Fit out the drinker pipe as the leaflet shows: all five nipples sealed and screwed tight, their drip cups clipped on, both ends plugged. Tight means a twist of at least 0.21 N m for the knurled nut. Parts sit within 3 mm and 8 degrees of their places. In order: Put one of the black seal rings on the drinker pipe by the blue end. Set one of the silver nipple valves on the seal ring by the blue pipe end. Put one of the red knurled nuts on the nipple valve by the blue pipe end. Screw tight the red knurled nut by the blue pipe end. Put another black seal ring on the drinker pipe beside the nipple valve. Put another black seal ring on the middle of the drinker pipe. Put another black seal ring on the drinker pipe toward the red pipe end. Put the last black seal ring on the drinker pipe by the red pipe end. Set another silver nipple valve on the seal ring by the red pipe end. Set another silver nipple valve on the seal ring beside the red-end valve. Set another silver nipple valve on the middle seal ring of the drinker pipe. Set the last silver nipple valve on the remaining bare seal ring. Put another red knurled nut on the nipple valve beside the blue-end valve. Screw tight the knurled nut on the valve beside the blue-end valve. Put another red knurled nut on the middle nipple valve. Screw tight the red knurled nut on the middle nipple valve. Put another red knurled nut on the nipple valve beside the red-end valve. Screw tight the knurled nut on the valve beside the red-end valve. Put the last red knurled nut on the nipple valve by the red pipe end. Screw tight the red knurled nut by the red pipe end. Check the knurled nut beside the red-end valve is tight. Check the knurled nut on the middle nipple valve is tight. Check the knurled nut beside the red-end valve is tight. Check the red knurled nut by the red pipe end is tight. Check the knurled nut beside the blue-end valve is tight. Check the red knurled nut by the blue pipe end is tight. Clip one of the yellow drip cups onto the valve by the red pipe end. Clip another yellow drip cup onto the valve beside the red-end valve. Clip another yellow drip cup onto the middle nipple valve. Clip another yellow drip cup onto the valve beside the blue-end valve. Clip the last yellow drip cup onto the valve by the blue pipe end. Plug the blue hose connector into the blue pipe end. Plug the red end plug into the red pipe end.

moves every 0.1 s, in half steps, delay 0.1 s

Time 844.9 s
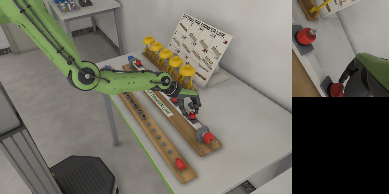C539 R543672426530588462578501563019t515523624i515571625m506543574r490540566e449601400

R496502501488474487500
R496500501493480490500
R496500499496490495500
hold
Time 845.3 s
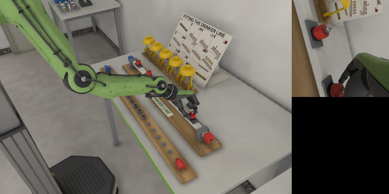C539 R543672426544581462565501576019t515523624i515571625m506543574r490540566e446602398

hold
hold
Rt500504500i500496500
R500500500
Rt500504500i500496500
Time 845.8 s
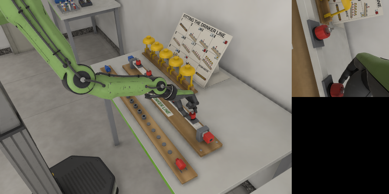C539 R542672426545581462564500577018t515524624i515570625m506543574r490540566e446602397

Rt500504500i500495500
Rt500502500i500498500
Rt500507498i501492498m500500498r500501499
Rt501514496i502487496m500500497r500500497
Rt501515496i502485496m500500497
R500500500501504502500t501516496i502485496m500500497r500500497
R503500501506512506500m500500497r500500497
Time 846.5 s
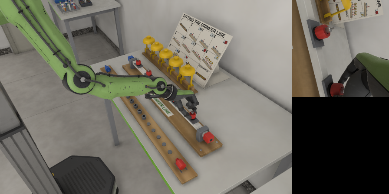C539 R543672426545581462564500577012t515528624i515566625m507543571r490540563e446602397

R503500501509520510500m500500497
R504498501512524511500m500500497r500501497
R504498501512526513500
R504498499514528512500t503516496m500500497r500501497
